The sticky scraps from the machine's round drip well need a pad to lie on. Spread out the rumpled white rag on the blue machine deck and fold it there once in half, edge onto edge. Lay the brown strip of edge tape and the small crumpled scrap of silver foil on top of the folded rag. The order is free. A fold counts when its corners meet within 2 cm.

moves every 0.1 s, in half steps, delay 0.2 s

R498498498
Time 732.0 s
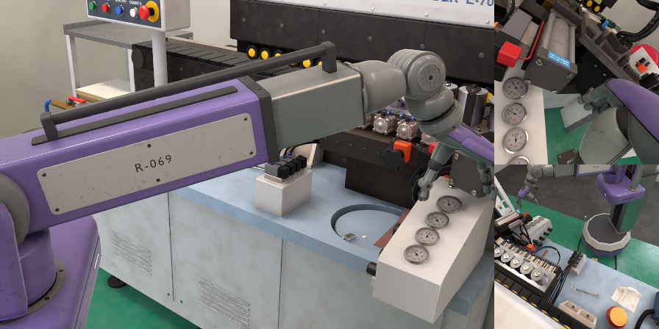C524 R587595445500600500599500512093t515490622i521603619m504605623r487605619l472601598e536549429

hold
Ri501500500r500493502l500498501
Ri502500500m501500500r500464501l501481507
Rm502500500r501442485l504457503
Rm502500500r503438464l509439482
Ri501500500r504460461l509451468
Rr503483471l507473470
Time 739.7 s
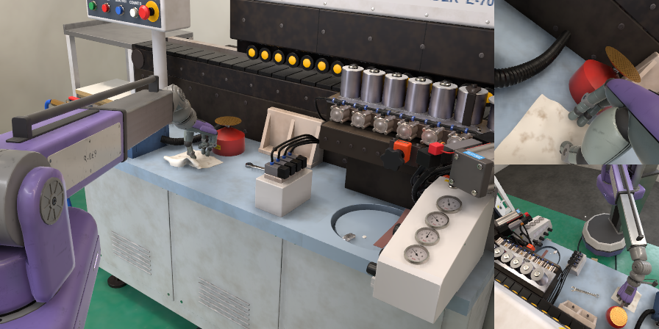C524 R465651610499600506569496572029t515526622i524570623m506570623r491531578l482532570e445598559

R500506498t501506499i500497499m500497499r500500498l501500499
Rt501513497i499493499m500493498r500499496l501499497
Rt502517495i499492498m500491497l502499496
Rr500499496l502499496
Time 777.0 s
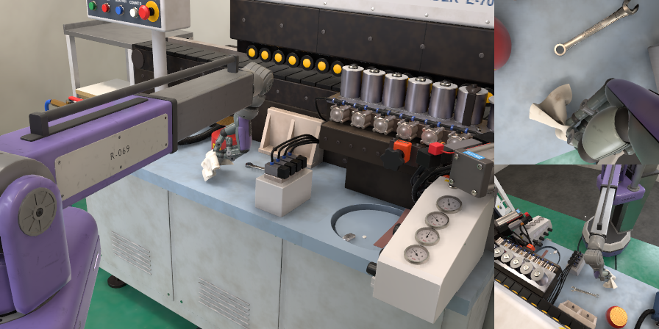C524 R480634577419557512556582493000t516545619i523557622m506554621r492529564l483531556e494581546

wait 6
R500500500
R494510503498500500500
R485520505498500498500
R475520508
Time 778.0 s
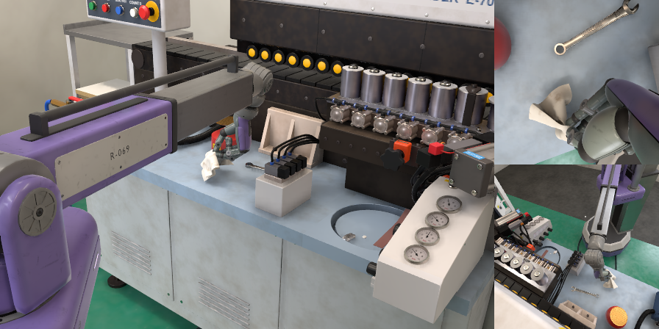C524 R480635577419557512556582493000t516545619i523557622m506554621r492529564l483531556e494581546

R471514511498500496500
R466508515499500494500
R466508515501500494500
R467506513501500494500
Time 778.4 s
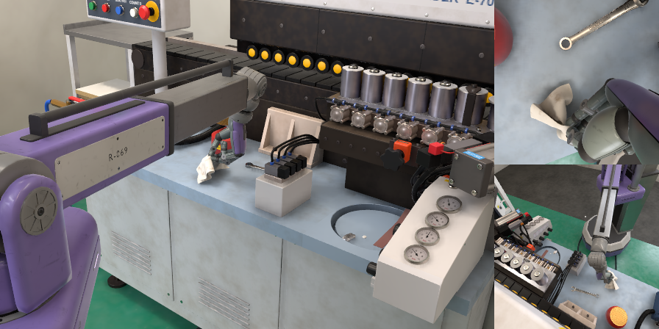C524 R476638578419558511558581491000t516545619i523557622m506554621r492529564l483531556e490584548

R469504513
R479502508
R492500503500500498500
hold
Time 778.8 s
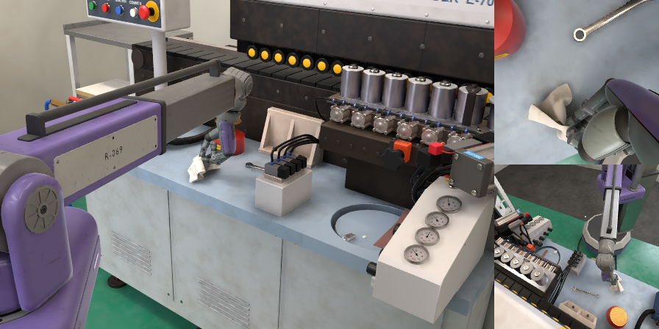C524 R470640581422561511561579491000t516545619i523557622m506554621r492529564l483531556e483585551

hold
hold
hold
hold
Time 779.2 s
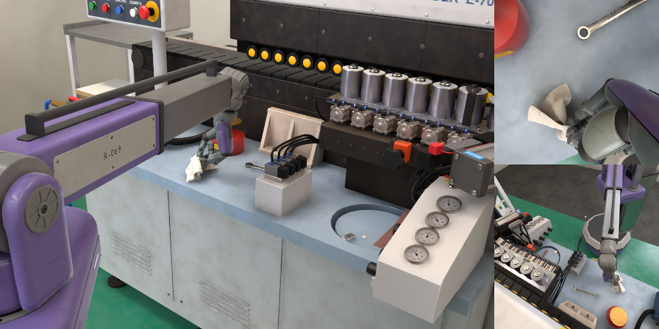C524 R469641582422562511561578491000t516545619i523557622m506554621r492529564l483531556e481585551

hold
R513498491502500504500
R527500487501500506500
R536504484501502506500
R536510484
R532514483500500502500
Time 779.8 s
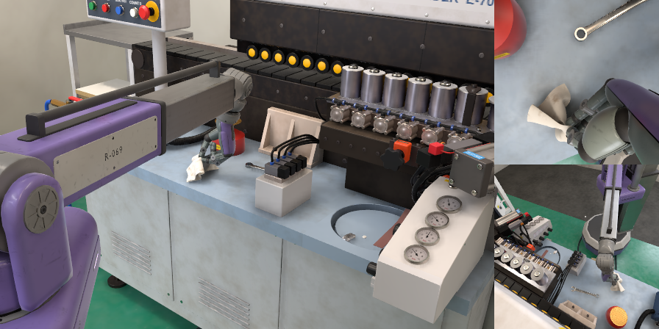C524 R471641581421560511560580492000t516545619i523557622m506554621r492529564l483531556e484586550

R530518485
R527520487500500498500
R523520488499500494500
R521520490499500490500
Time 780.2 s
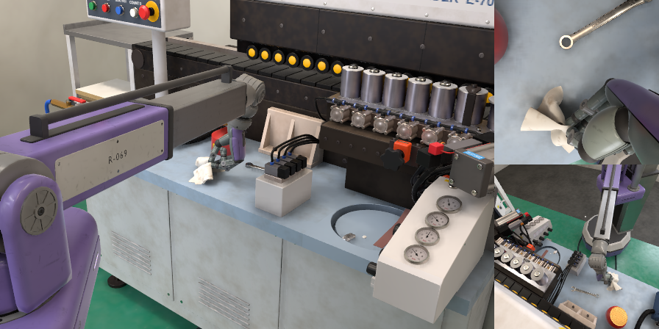C524 R477643578420559511558581492000t516545619i523557622m506554621r492529564l483531556e491588548

R517520490499500488500
R511514493
hold
hold
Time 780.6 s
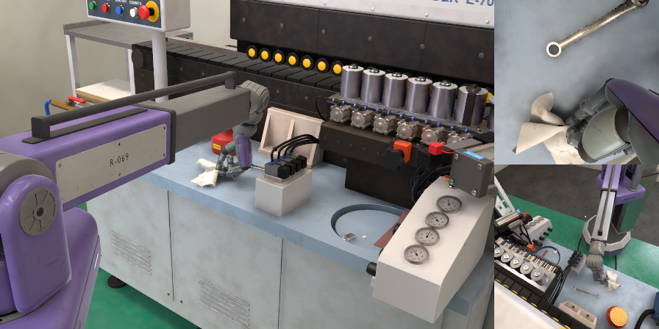C524 R482648576423563511562578491000t516545619i523557622m506554621r492529564l483531556e492591546

hold
R496494498
R494492499t500506497i499494498m500497498r499500503l501500503
R494490499t499496501i500501500m500504500r499501507l501499507
R496492500t499492502m501505501r500500509l499501509
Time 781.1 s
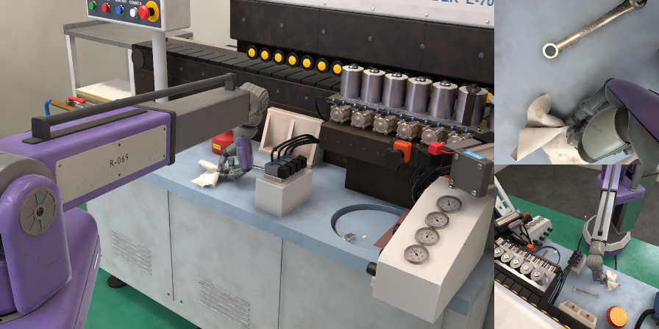C524 R483649576424564511563577491000t516545619i523557622m506554621r492529564l483531556e492592546

R496492500t499487503i501506501m501509502r499502510l499501511
R496490500t499492503i501503501m500505502
R506474499499498492500t500493501i501505501m500505501r500501503l500501505
R515460495498494484500t500498500i500501500m500501500r500501501
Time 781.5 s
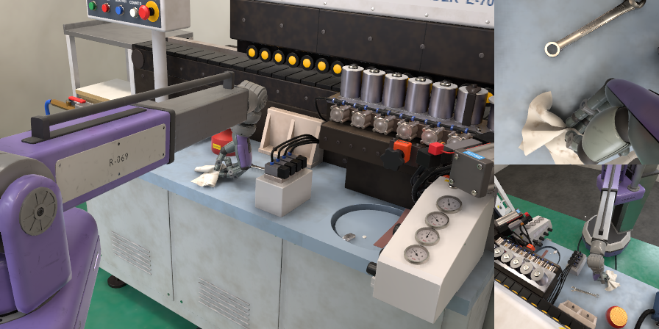C524 R482648576424564511564577491003t515540620i523558622m506558622r492529572l483531563e491591546

R515454495496492478500t500496500i500504501m500504500l500501502
R504458496497490472500t500499500i499500500m500500499
R492464497497490468500t500497500i500503500m500503500
R482470496500488464500t500499500i500501500m500501500
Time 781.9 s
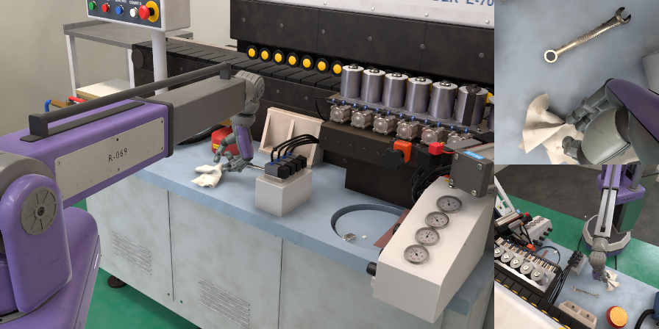C524 R484642576430571508570571492016t515532622i524563623m506563623r491531578l482532570e489584547

R474474497500488460500t500496500i500504500m500504500
R472476497498488460500t500499500i500501500m500501500
R472478495498488460500t500496500i500504500m500504500
R470482495500488462500t500495500i500505500m500505500
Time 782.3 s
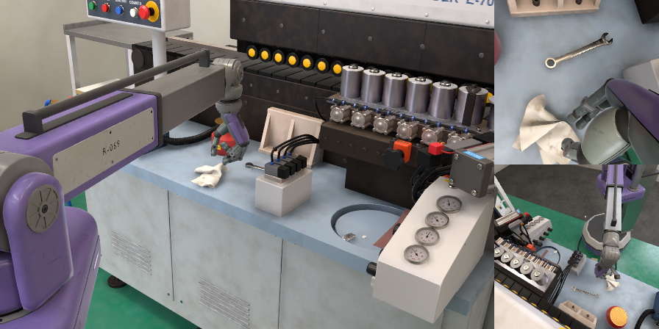C524 R482636575448586502586552498021t515530622i524566623m506566623r491532578l482532570e476578547

R461484490502486462500
R453486487504484462500
R449488485504484462500
R447490483506484462500
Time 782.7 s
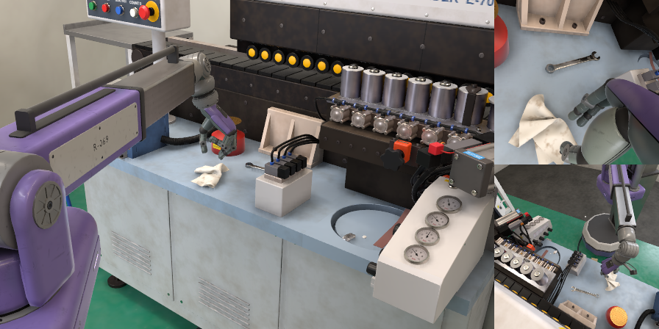C524 R477633574473596499596527505031t515525622i524571623m506571623r491532578l482532570e458576545

R447494483506484462500
R451494483504484464500
R469496489502490476500
R486498495
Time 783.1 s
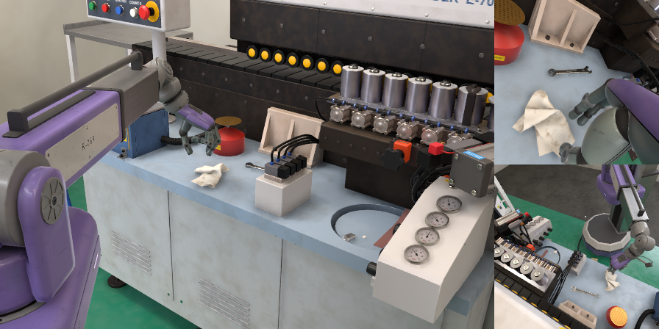C524 R467632571498600500599501517033t515524622i524572623m506572623r491532578l482532570e439579537

hold
hold
hold
R518508518500502502500
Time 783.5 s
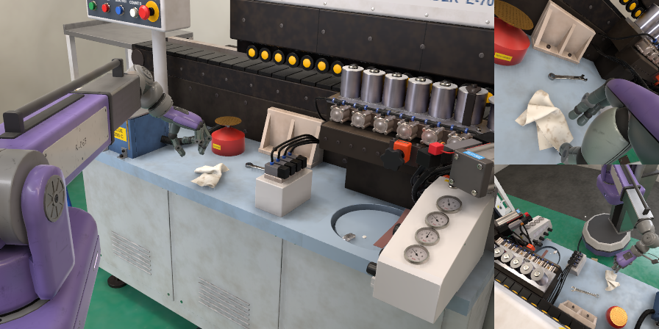C524 R464631570509600501597491521033t515523622i524572623m506572623r491532578l482532570e432582534

R538518538500504504500m500499500
R558528560499506506500
R568532567501508506500
R566542567502506504500
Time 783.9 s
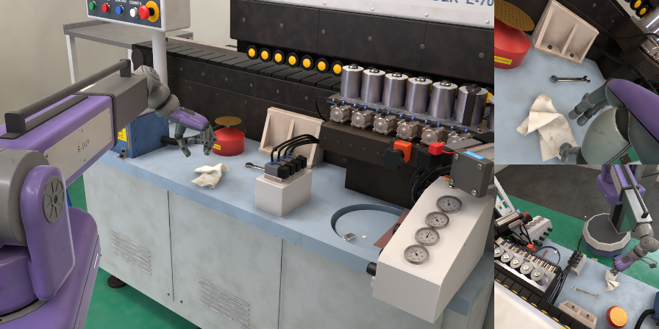C524 R468634575507600501598493519033t515523622i524572623m506571623r491532578l482532570e435583538

R559552556502504504500
R540552538500502504500
R526544523
R511536509
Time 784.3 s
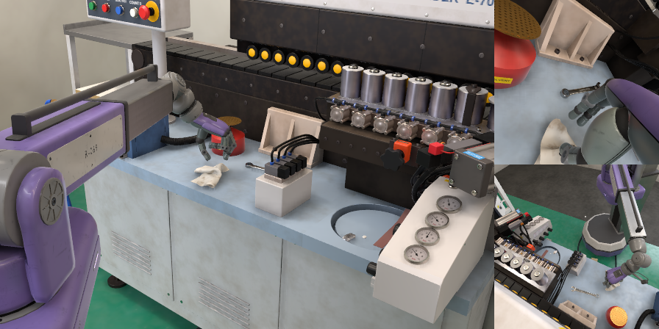C524 R480643588504600501599496516033t515523622i524572623m506571623r491532578l482532570e447589553

R504530502
R500518498
hold
hold
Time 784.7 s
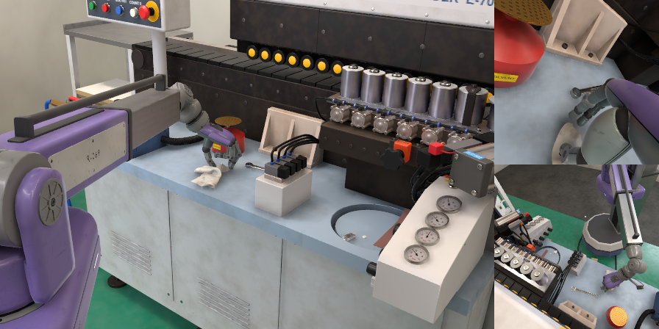C524 R483650590503600500599497515033t515523622i524572623m506571623r491532578l482532570e450596557

hold
hold
R500502500
hold
R500504498t501500500
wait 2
Rt500501501i500497500m500498500
Rt501500500i500498500m500499500
Rt501505499i500495499m500497499r500499498l501500499
R502506498t500501500i500499500m500499500r500499500l501500500
Rt500502500i500498500m500499500
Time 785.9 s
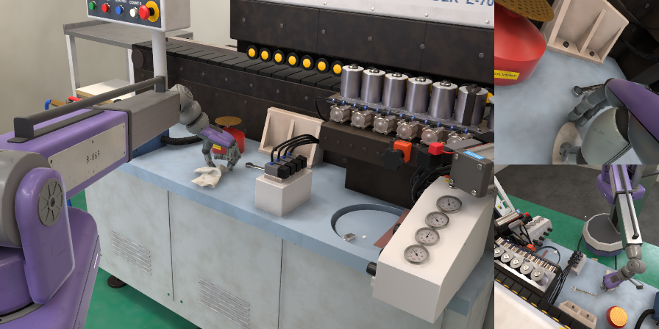C524 R482651590503600500599497516031t515524622i524570623m506570623r491532578l482532570e450597557

Rt501507499i500496500m500496499r500499497l501500499
Rt501514496i499491498m500492497r500499496l501499496
Rt501515496i499491498m500492497r500499496
Ri499493498m500494498r500499496l502499496
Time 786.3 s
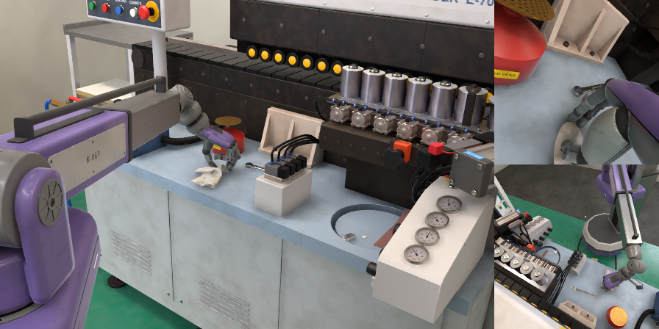C524 R482651590503600500599497516021t515530620i524566623m506567622r491531577l482532569e450597557

Rt501506498i500496499m500496499r500499496l502500496
R500500500t500503500i500497500m500497500r500499496l501500496
R500502500t500500501i500499501m500499501r500499496l501499496
R500504500t500497502i500500501m500501502r500499496l500499496
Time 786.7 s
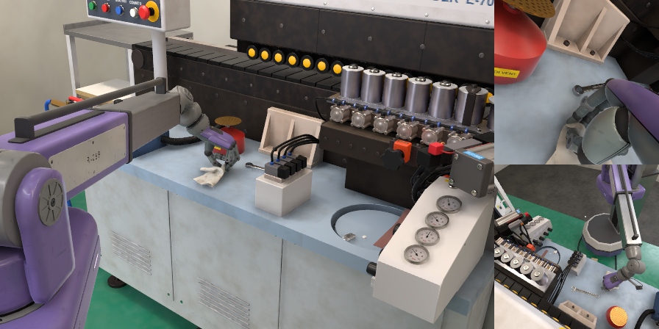C524 R483652589503600500599497515001t516542617i523558621m506559619r492529573l484531563e450598556

Rt500497502r500499496
R500506498t500497502m500500501r500500496l500501499
Rt499496503m500501502l500501501
Rr500501499l500500502
R498504498t499494502i501501500m500502501r500501502l500501504
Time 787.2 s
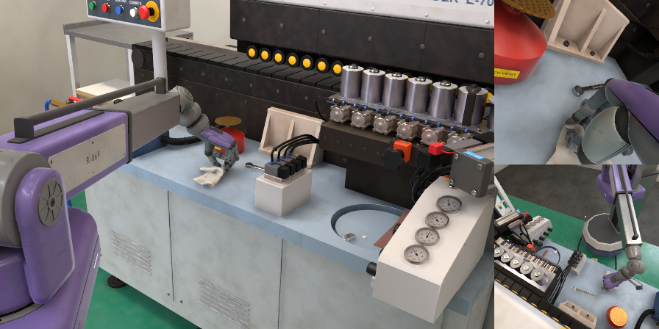C524 R483652590504600501599496516002t516541619i523558622m506558621r492528568l483531559e450598557

Rt499493503i501503501m500504502r500501506l500501505
Rt499491503i501505501m500505502r500501507l499501510
Rt499491503i500504501m500505502r499502505l499501508
R500506498t499490503m500506501r500501503
Rt499494503i500499500m500503501r500501503l500501503
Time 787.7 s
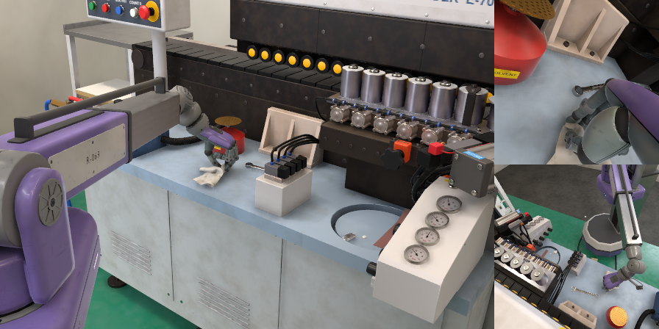C524 R483651590504600501599496515006t516539620i524562623m506559622r492530574l483531566e450598557

R500506498t499496502
Rt500502500i499496499m500497500r500500499l501500501
R500504498t501507497i499493498m500494498r500499496l501499497
Rt501512495i499492498m500492497
R500504498t501511496r500499496l502499496
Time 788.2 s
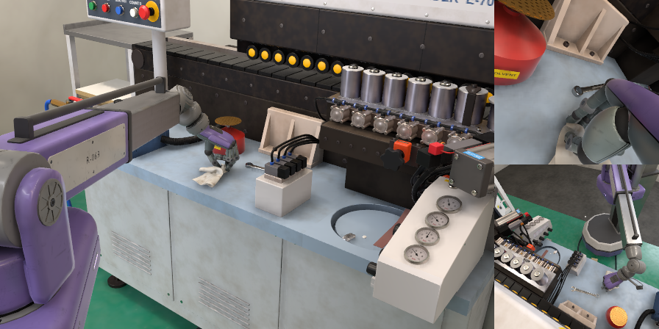C524 R483651590503600501599497515007t515539620i524561623m506561622r492531578l482532570e450598557

Ri499495499r500499496l502500496
R500504498r500499496l502500496
Rt501509497i499493498m499495499r500499496l501499496
Ri499492498r500499496l500499496
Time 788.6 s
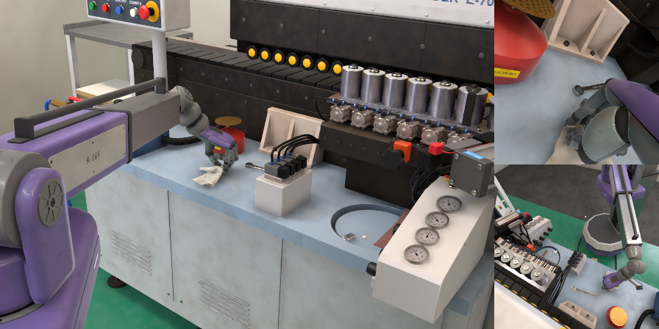C524 R483652590503600500599497515000t516544619i524558622m506556620r492530574l483531565e450598557

Rt501510496r500499496l500499496
Rm500495498r500499496
R500506498t501511496i498492498m500495498r500499496l500501498
Rr500500496
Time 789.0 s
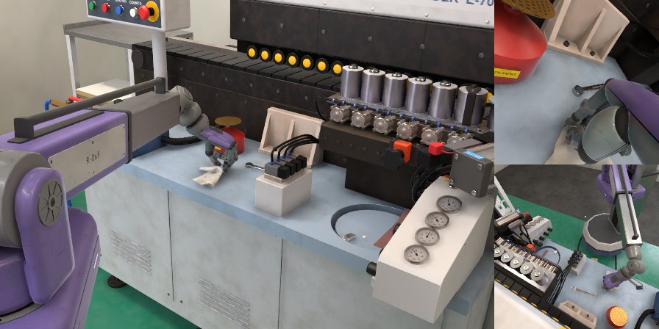C524 R483652590503600501599496516000t516544619i524557622m505555621r492529569l484530559e450598557

Rl500501499
Rr500500497
R500504498r500500497
hold
Rm500494498
Rr499501498
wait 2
R496480498500498500500
R494454495r500500499
R493430493502496498500t502512495i499491497
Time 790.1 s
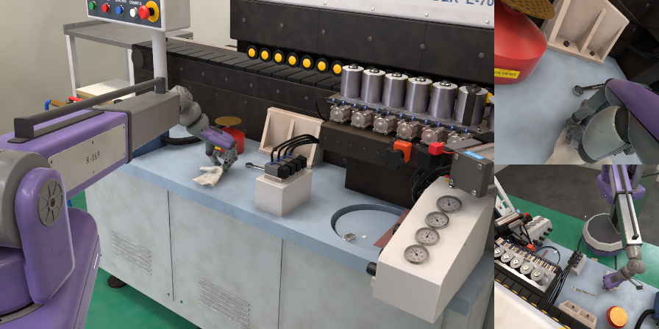C524 R483652590503600500599496515000t516544619i523557622m506555621r492529564l483531556e450598557

R491422493502496498500m500494497
R489424493500496498500
R487424491500496498500
R481426486500496496500
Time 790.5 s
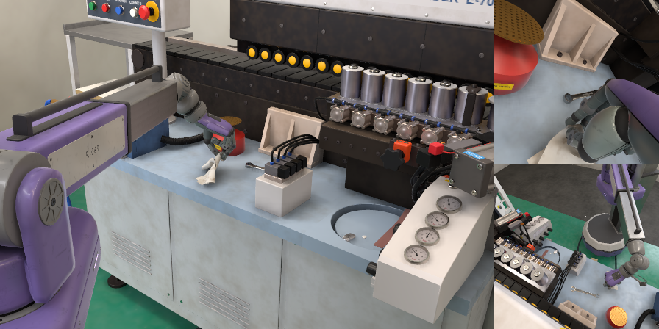C524 R481641589504600501598496518000t516544620i524557622m506555622r492529564l483531556e448589554

R474428483500496498500
R462434478500496500500
R452438473500496502500
R445444468500496502500
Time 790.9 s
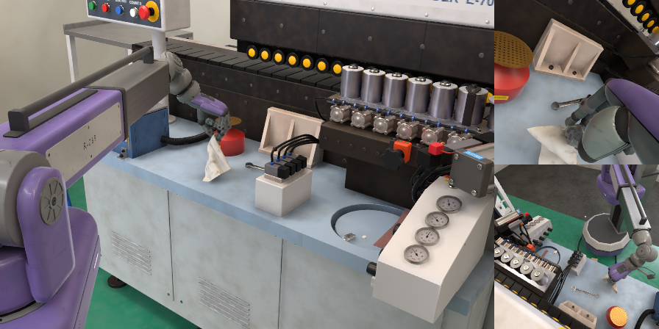C524 R477626587506600501598494520000t516544620i524557622m506555622r492529564l483531556e445577551

R441446468500496502500
R439448468500496504500
R439450466498496504500
R447456468
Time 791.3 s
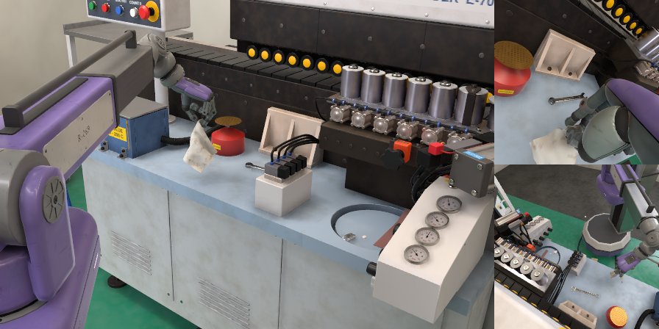C524 R467615581505600502597495523000t516544620i524557622m506555622r492529564l483531556e436567545

R454462473500496502500
R474476483500498502500
R489488493
hold
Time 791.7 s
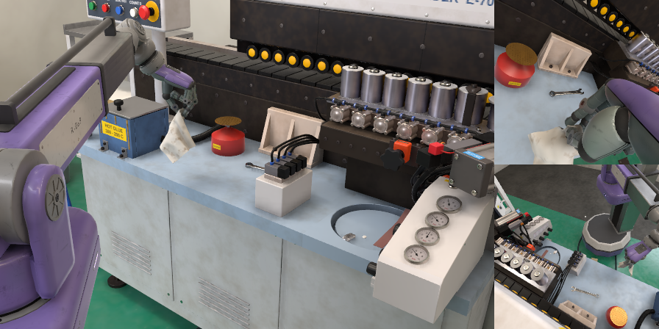C524 R456606575503600501597496526000t516544620i524557622m506555622r492529564l483531556e428559538

hold
hold
hold
hold
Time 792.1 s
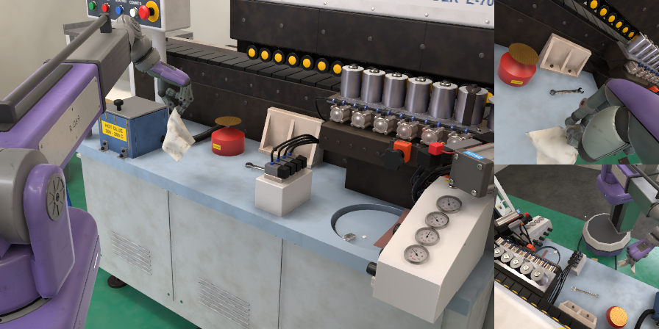C524 R455605574503600501597497526000t516544620i524557622m506555622r492529564l483531556e427558538

hold
R502500498
hold
hold
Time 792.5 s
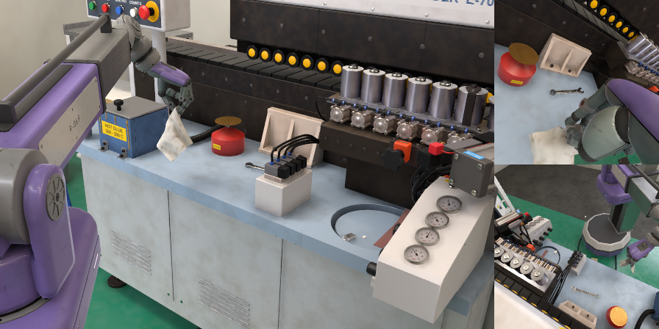C524 R455605574503600501597497526000t516544620i524557622m506555622r492529564l483531556e427558538

hold
hold
hold
hold
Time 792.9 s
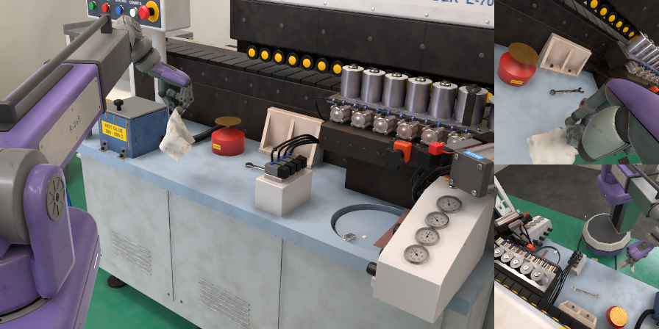C524 R455605574503600501597497526000t516544620i524557622m506555622r492529564l483531556e427558538

hold
hold
hold
hold
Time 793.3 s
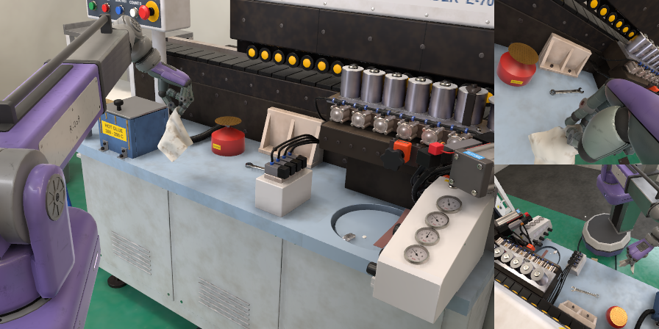C524 R455605574503600501597497526000t516544620i524557622m506555622r492529564l483531556e427558538

hold
hold
hold
hold
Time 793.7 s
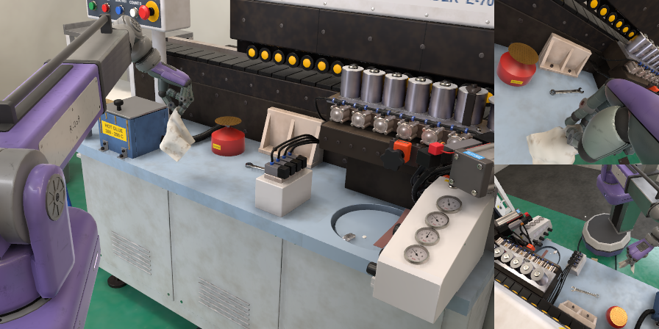C524 R455605574503600501597497526000t516544620i524557622m506555622r492529564l483531556e427558538

hold
hold
hold
hold
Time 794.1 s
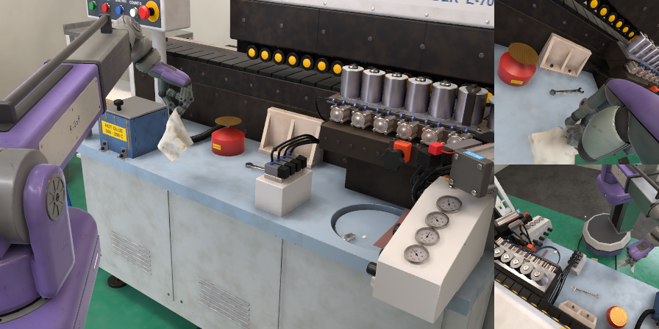C524 R455605574503600501597497526000t516544620i524557622m506555622r492529564l483531556e427558538

hold
hold
hold
hold
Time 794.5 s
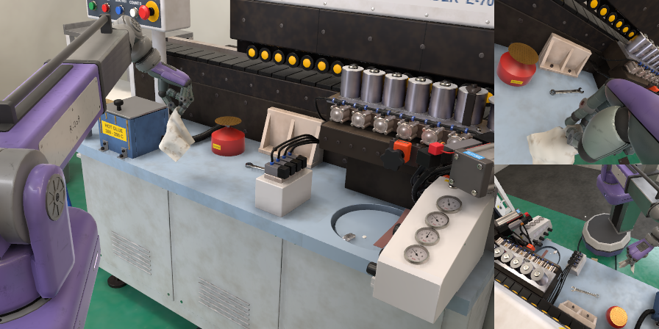C524 R455605574503600501597497526000t516544620i524557622m506555622r492529564l483531556e427558538

hold
hold
hold
hold
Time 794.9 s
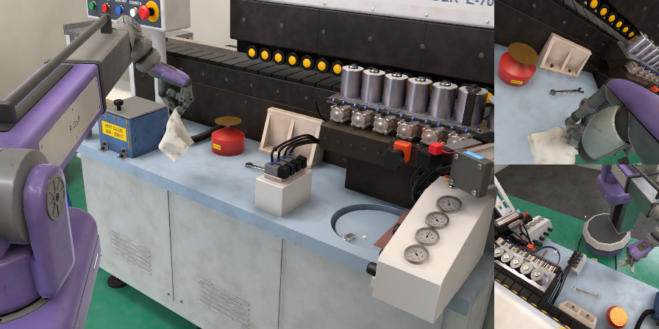C524 R455605574503600501597497526000t516544620i524557622m506555622r492529564l483531556e427558538

hold
hold
hold
hold
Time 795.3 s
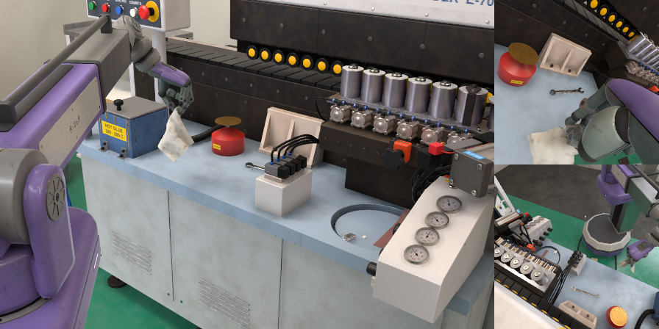C524 R455605574503600501597497526000t516544620i524557622m506555622r492529564l483531556e427558538

hold
hold
R504500502500498500500
R518508518502488496500
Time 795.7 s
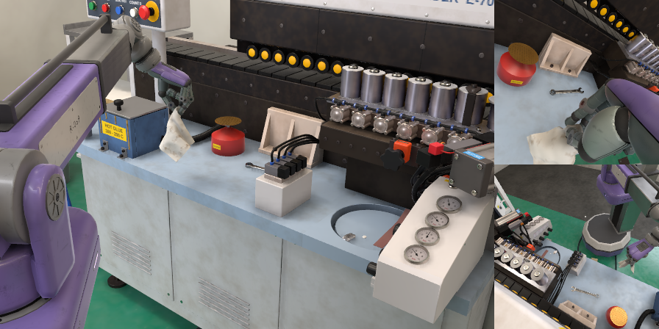C524 R455605574503600501597497526000t516544620i524557622m506555622r492529564l483531556e427558538

R536520538503478494500
R549530553505470492500
R556534562505464490500
R560536564507462491500
